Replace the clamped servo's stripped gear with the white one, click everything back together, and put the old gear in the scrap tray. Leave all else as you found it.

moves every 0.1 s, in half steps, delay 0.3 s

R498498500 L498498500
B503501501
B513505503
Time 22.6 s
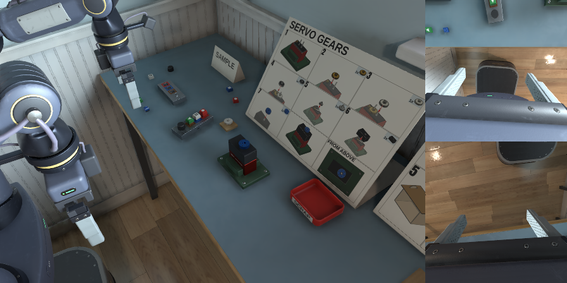C544 R441616330500600500456500590110e378570285 L441619417500600500543500410110e365578419

B525509506
B536514509
B545518511
L498500502 B553520512
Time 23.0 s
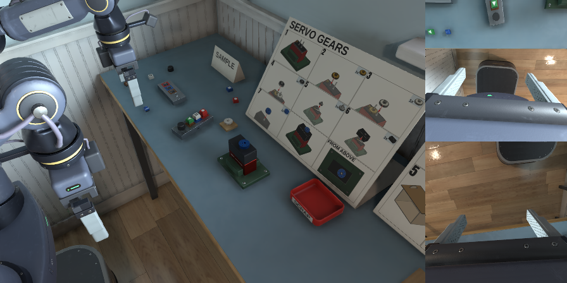C544 R445616335500600500456500590110e383570290 L445619422500600500544500410110e369578424

B557521513
B559523514
B555522514
B552520513
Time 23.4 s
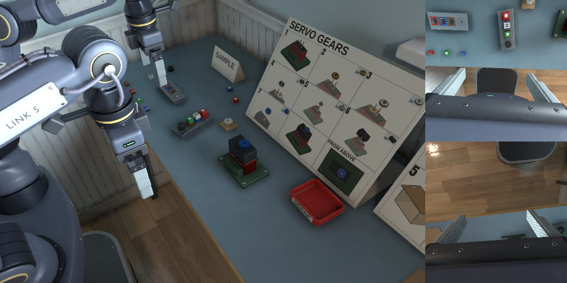C544 R459616353500600500453500588110e396570303 L456619441500600500547500412110e378578437

B545517511
B538514509
B525509506
B513505503
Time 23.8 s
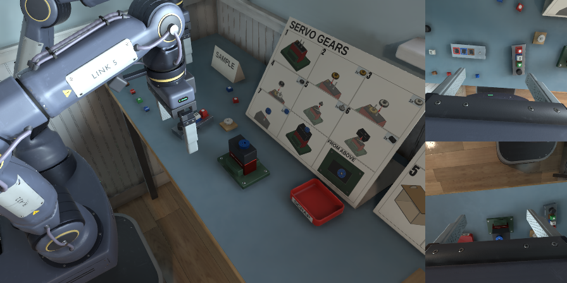C544 R478616380500600500449500586110e419570330 L471619467500600500551500414110e395578462

hold
hold
hold
hold
